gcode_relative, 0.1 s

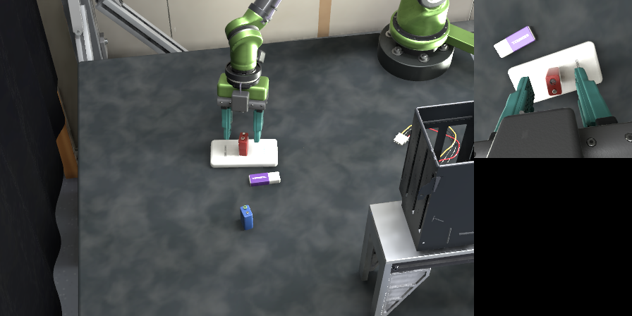R 479 -135 79, 22 12 -97, 48 -88 0, 50. Camera 1306 533 1272, -49 -41 -77, -61 79 -3

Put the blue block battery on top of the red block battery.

G91 G1 X14.0 Y11.0 Z5.9 A0.0 B0.0 C2.8 S50.4
